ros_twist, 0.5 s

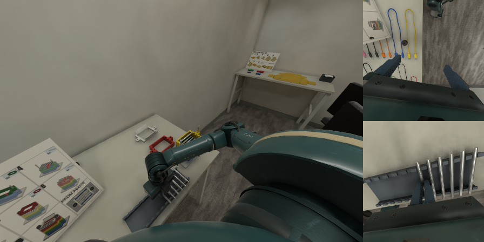R 329 -117 29, 0 0 -100, 20 -98 0, 7. L 131 459 227, 0 0 -100, -100 0 0, 110. Base. Head -36 37. Camera 99 -51 581, 64 -47 -61, -59 -81 0

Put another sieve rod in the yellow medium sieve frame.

right_twist: {linear: {x: 0.010, y: -0.006, z: 0.065}, angular: {x: 0.05, y: 0.01, z: -0.19}}
right_gripper: {position: 0.000}
left_twist: {linear: {x: 0.000, y: 0.000, z: 0.000}, angular: {x: 0.00, y: 0.00, z: 0.00}}
left_gripper: {position: 0.110}
cmd_vel: {linear: {x: 0.000, y: 0.000}, angular: {z: 0.000}}
head: {pan: 0.00, tilt: 0.00}
